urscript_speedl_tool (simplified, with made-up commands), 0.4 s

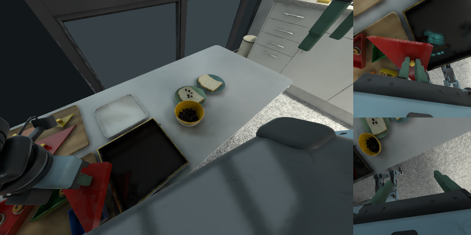R 318 105 287, 0 100 0, 89 0 45, 110. L -231 321 41, 0 100 0, 100 0 0, 15. Base. Camera 437, 0 81 58, 100 0 0

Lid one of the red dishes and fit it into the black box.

right: speedl(in_tool([0.000, 0.000, 0.000, 0.00, 0.00, 0.00]), a=5)
right: rq_move(0)
left: speedl(in_tool([0.111, 0.194, -0.004, -0.02, -0.02, 0.49]), a=5)
left: rq_move(254)
set_base([0.000, 0.000, 0.000])
